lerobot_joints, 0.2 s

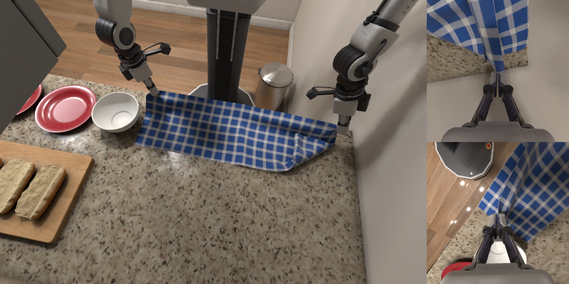R joints 134 -12 108 34 -33 27, 507 -148 88, -8 15 -99, 75 66 4, 2. L joints 137 29 115 -98 -36 136, 522 463 88, 21 37 -90, -92 39 -5, 2. Torso joints 741. Camera 925 139 632, -45 -8 -89, -21 98 1
{"right_j1.pos": 134.0, "right_j2.pos": -12.3, "right_j3.pos": 108.2, "right_j4.pos": 33.9, "right_j5.pos": -33.1, "right_j6.pos": 27.1, "right_grip.pos": 2, "left_j1.pos": 136.7, "left_j2.pos": 28.8, "left_j3.pos": 115.0, "left_j4.pos": -98.3, "left_j5.pos": -35.6, "left_j6.pos": 135.6, "left_grip.pos": 2, "t1.pos": 740.6}

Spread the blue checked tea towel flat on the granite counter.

{"right_j1.pos": 137.7, "right_j2.pos": -12.0, "right_j3.pos": 103.6, "right_j4.pos": 28.8, "right_j5.pos": -36.8, "right_j6.pos": 38.8, "right_grip.pos": 0, "left_j1.pos": 140.2, "left_j2.pos": 27.9, "left_j3.pos": 109.0, "left_j4.pos": -83.6, "left_j5.pos": -33.6, "left_j6.pos": 124.4, "left_grip.pos": 0, "t1.pos": 740.5}
